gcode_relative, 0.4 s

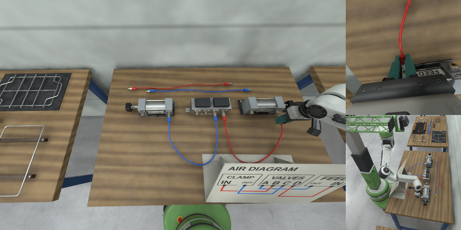R 688 -325 911, 0 0 -100, -1 100 0, 14. Base. Head 0 69. Camera 498 195 1480, 36 0 -93, 0 -100 0

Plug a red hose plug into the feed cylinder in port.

G91 G1 X3.7 Y-0.2 Z-0.6 A0.0 B0.0 C0.0 S0.0
